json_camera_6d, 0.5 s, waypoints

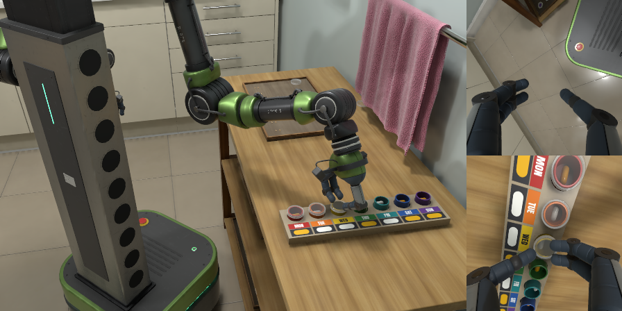R 246 112 1045, 0 80 60, -47 -53 70, 19, tips 0 -20 130, 12 16 130, -12 16 131. L -438 -138 1660, 18 61 77, -42 76 -50, 49, tips 0 34 146, 12 -33 147, -12 -33 147. Base. Camera 1482, -3 -83 -55
{"right": {"position": [0.246, 0.112, 1.045], "rotation": [-0.880, 0.281, -0.382, -0.474, -0.529, 0.704], "gripper": 0.019, "thumb": [0.000, -0.020, 0.130], "index": [0.012, 0.016, 0.130], "middle": [-0.012, 0.016, 0.131]}, "left": {"position": [-0.438, -0.138, 1.660], "rotation": [0.891, 0.234, -0.390, -0.418, 0.759, -0.499], "gripper": 0.049, "thumb": [0.000, 0.034, 0.146], "index": [0.012, -0.033, 0.147], "middle": [-0.012, -0.033, 0.147]}, "base": [0.000, 0.000, 0.000]}

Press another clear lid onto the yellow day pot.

{"right": {"position": [0.247, 0.108, 1.043], "rotation": [-0.880, 0.281, -0.382, -0.474, -0.529, 0.704], "gripper": 0.044, "thumb": [0.000, -0.031, 0.129], "index": [0.012, 0.030, 0.130], "middle": [-0.012, 0.030, 0.131]}, "left": {"position": [-0.438, -0.138, 1.660], "rotation": [0.891, 0.233, -0.391, -0.417, 0.759, -0.500], "gripper": 0.049, "thumb": [0.000, 0.034, 0.146], "index": [0.012, -0.033, 0.147], "middle": [-0.012, -0.033, 0.147]}, "base": [0.000, 0.000, 0.000]}
